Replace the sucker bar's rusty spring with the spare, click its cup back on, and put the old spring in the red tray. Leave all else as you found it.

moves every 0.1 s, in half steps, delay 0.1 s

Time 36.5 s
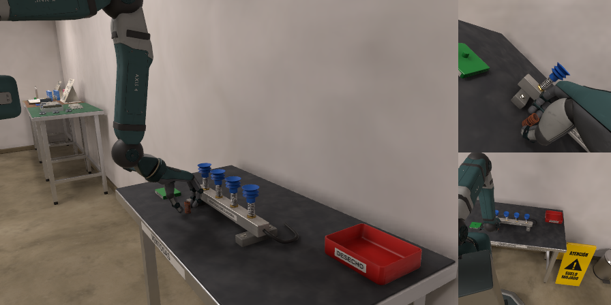C514 R463600494517598510583480552024t515528625i521568626m504566626e438466474

Rt500505500i500493500m500494500
Rt500505500i500493500m500494500
Rt500505500i500493500m500494500
Rt500503499i500492499m500494499
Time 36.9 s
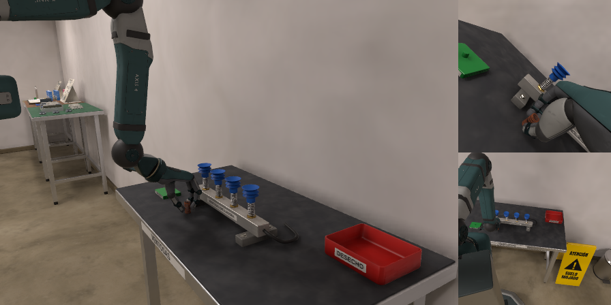C514 R463600494517598510583480552011t515533625i521560626m504559626e438466474

Rt500504499i500496499m500498499
Rt500509497i499495498m500498498
Rt501514496i499494497m501498498
R500486500i499493497m501497498
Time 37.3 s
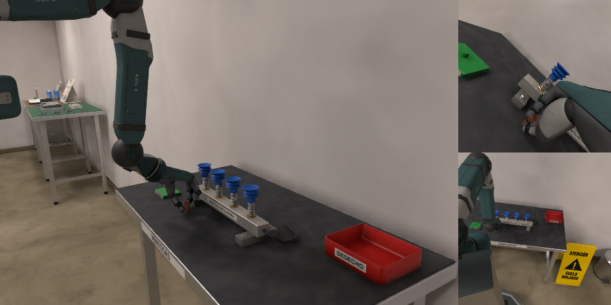C514 R463600494517598510583480552009t515534625i521558626m504557625e438466474

R502462500t501513496i500492497m501495498
R505434497500502500500
R512408490
R524396482500506498500
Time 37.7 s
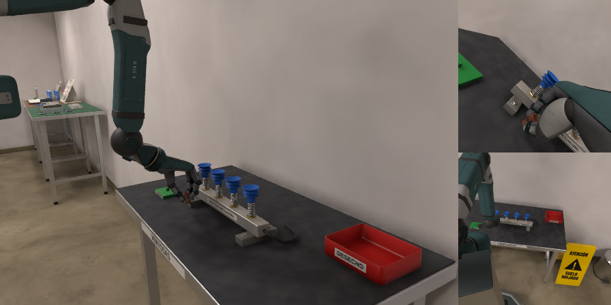C514 R464591494517598510584480551008t515535624i522558626m504557625e437459473

R539398471500510498500
R555412460500516498500
R572428449500518498500
R584450440501520496500
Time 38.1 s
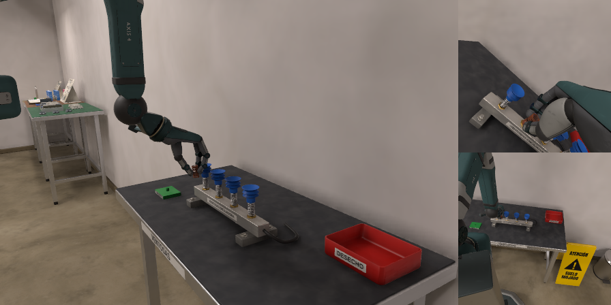C514 R473571487519598510587479544008t515535624i522558626m504557626e433439464

R589468432501522496500
R594486431501522496500
R596498430501522496500
R596506428501520494500
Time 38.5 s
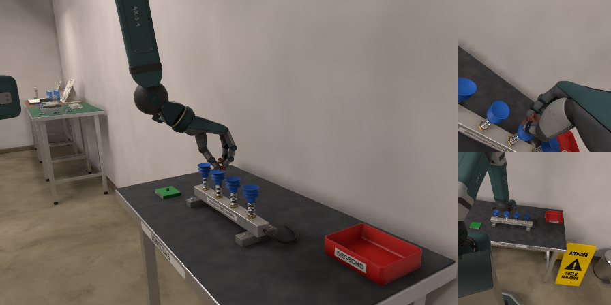C514 R491565474522597507592476530008t515535624i522558626m504557626e435434453

R594508427501518494500
R594508427501518496500
R594508427501516496500
R594506427499516494500
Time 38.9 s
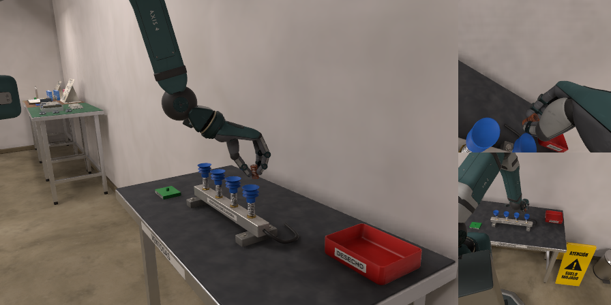C514 R511567460526596505595474517008t515535624i522558626m504557625e440440444

R594508427499514494500
R594508429499514496500
R592508429501514496500
R594508429501514494500
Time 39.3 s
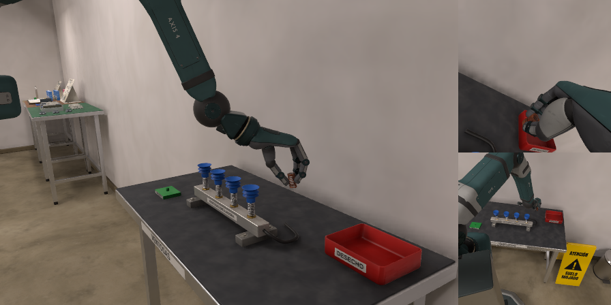C514 R531568446529596502595471508008t515535624i522558626m504557625e445448436

R594508429499512494500
R592512431499510494500
R589520433499510494500
R577538442499508496500
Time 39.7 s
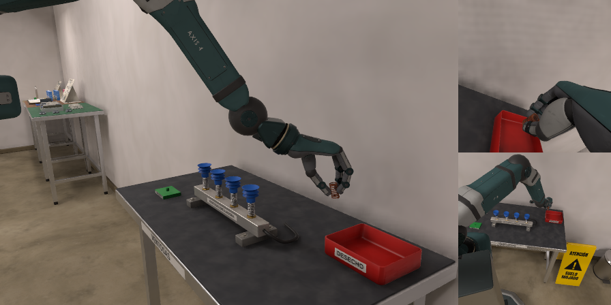C514 R550570432532595500595468499008t515535624i522558626m504557625e449460429

R558560457499506496500
R534570472t502512496m500495498
R515566487
R505546497
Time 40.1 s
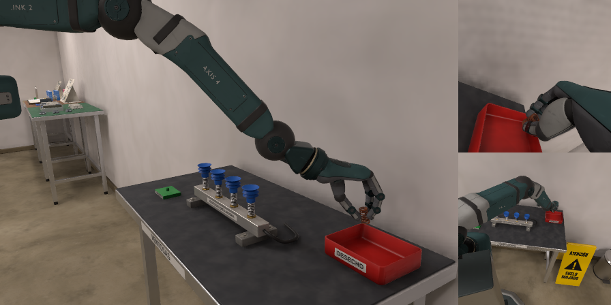C514 R561582424533594498594467496007t516535624i522558626m504557625e451480425

R500522502500500498500
hold
hold
hold
B504500497
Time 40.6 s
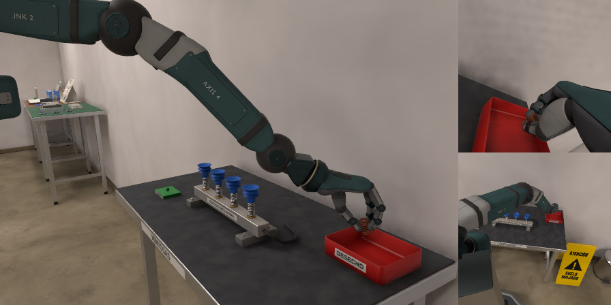C514 R561586424534594498594466496007t516535624i522558626m504557625e451487425

R500500500 B517500489
B533499479
R506504503 B545499471
B547499470
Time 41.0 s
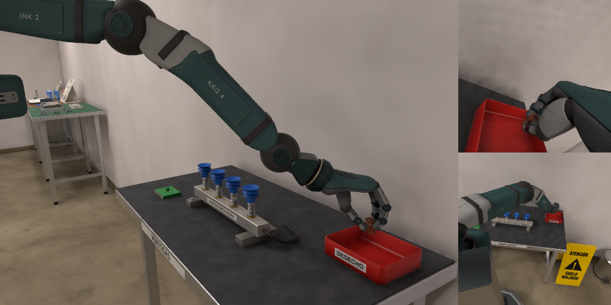C514 R565585422534594497594466493007t516535624i522558626m504557625e455487427

B539499475
B524500484
hold
R496498500
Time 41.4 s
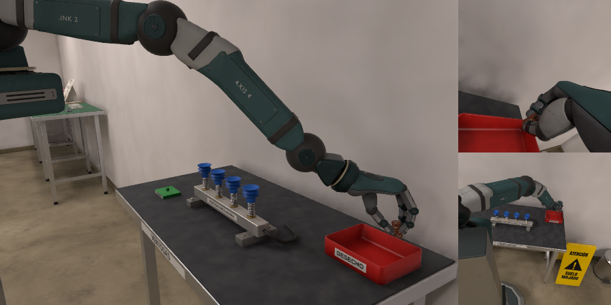C514 R576586420534594495593466486007t516535624i522558626m504557625e466487432

R496498500
hold
hold
hold
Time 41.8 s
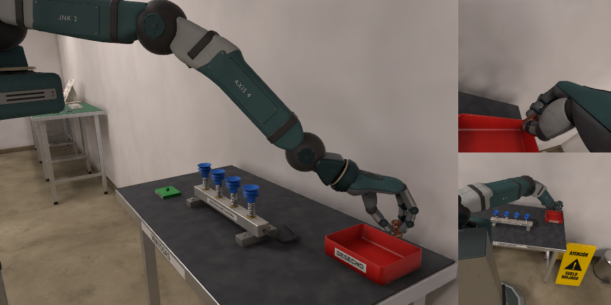C514 R575586420534594495593466486007t516535624i522558626m504557625e466487432

hold
hold
hold
R492500501501500508500
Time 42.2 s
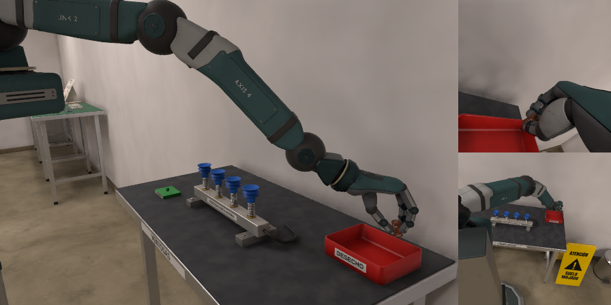C514 R575586420534594495593466486007t516535624i522558626m504557625e466487433

R482500502502500518500
R474500503503500526500
R469500505505500531500
R467502507507500535500
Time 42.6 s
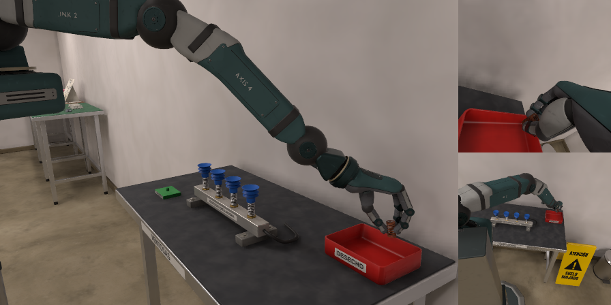C514 R572586420524597496596476486007t516535624i522558626m504557625e466483432

R471508505505500533500
R478534504504500524500
R488558503503500514500
R494558501
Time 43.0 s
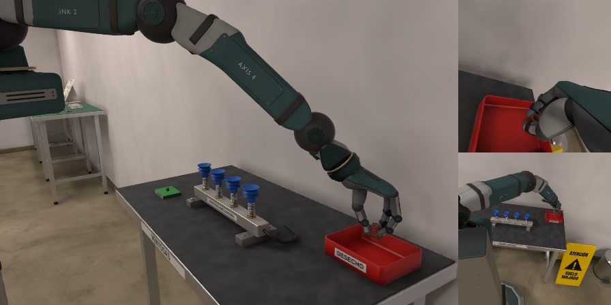C514 R565589421503600499599497485007t516535624i522558626m504557625e466483432

R498542500t500512496
R500520498
hold
hold
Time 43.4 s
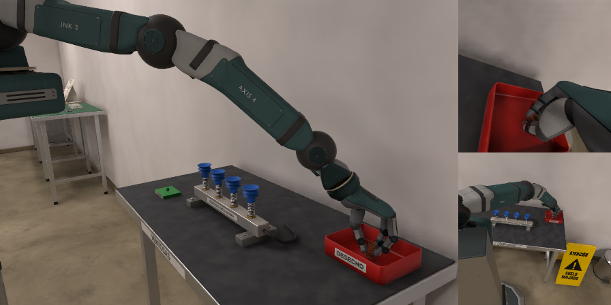C514 R564599422500600500599500485007t516535624i522558626m504557625e465494433

R500500500
Rt500509497i499494498m500497499
Rt500503499i500498499m500499499
Rt500499500i500501500m500501500
Rt500497500i500503500m500503500
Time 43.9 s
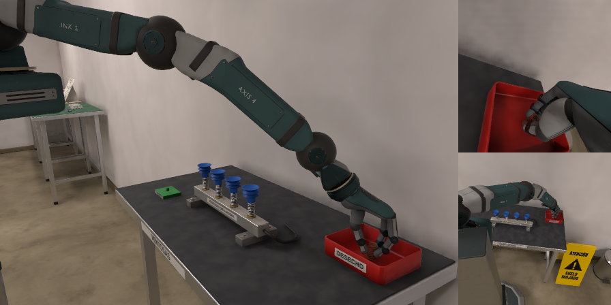C514 R564599421500600500599500485008t516535624i522558626m504557626e465494433

Rt500495500i500505500m500505500
Rt500483500i500513500m500516500
Rt500482500i499519500m500519500
Rm500516500
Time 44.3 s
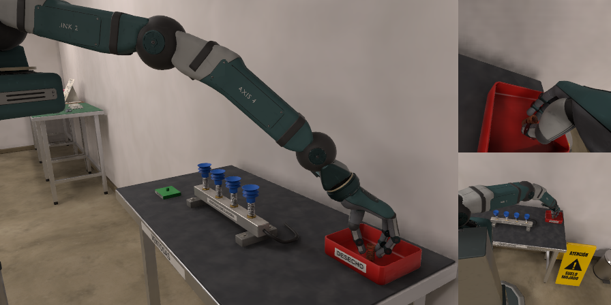C514 R565599421500600500599500485021t516528624i522564626m504564626e465494433

Rt499494500
hold
hold
hold
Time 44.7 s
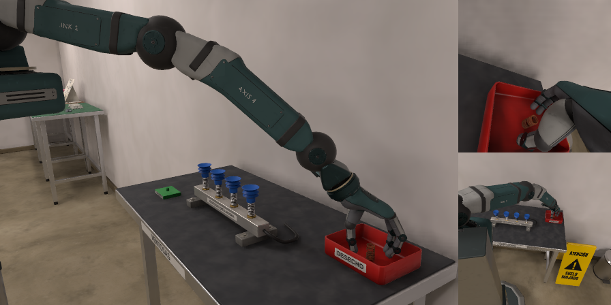C514 R565599421500600500599500485051t515514625i521580626m504580626e465494433

R500496500
R500480500
R500462500
R498440502
R496424502
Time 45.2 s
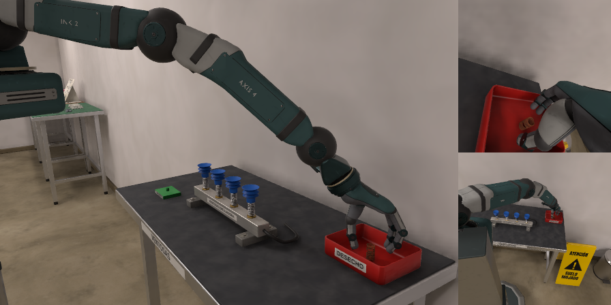C514 R565595421500600500599500485051t515514625i521580626m504580626e466489432

R488412503
R474410503
R457414506
R447426507
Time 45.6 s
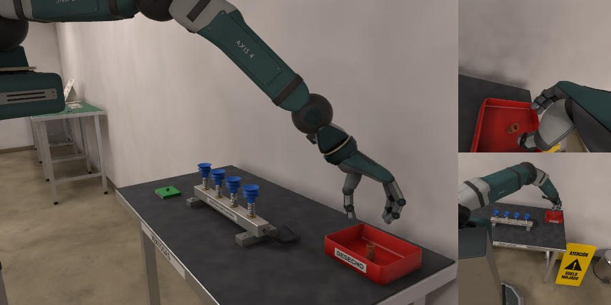C514 R562578422501600500599499485051t515514625i521580626m504580626e466469433

R449444507
R457462506
R476482504
R492494501
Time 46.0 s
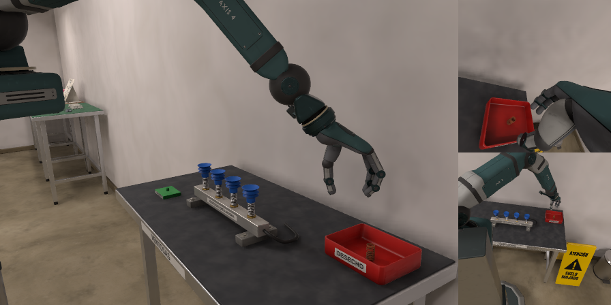C514 R552566423501600500599499485051t515514625i521580626m504580626e462450433

hold
R500500500
hold
hold
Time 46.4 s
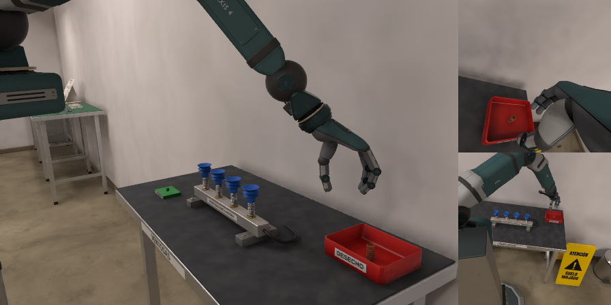C514 R551565423500600500599500485051t515514625i521580626m504580626e461449433

hold
hold
hold
hold
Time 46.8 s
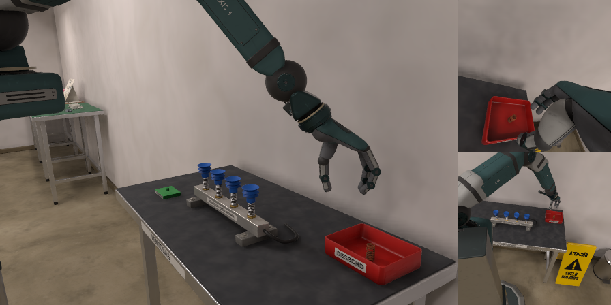C514 R551565423500600500599500485051t515514625i521580626m504580626e461449433

hold
hold
hold
hold
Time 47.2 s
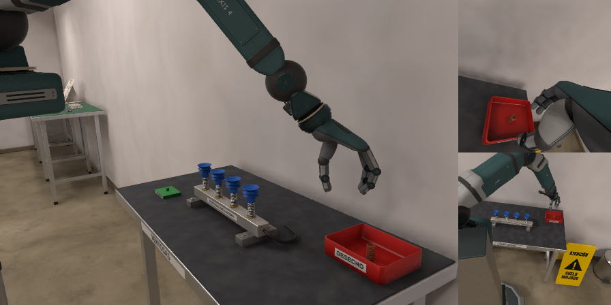C514 R551565423500600500599500485051t515514625i521580626m504580626e461449433

done
